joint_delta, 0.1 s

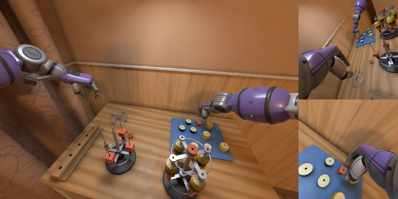R joints 108 49 -124 83 59 -38 67, 584 -310 72, 0 0 -100, 99 -17 0, 41, tips 15 19 124, 24 75 125, 6 75 125, -10 40 66. L joints -55 121 64 81 139 -56 -64, 524 261 262, 13 -10 -99, -36 92 -14, 10, tips 15 -29 124, 15 -65 125, 7 -43 74, -10 -40 66. Torso joints 521. Base. Camera 114 0 534, 82 0 -57, 0 -100 0

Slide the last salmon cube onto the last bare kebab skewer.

R498500501499497501502499t500501500i500500500m500499500r500501499 L500500500500500500500501t500501501i500500500m500500500r500500499 B500500500
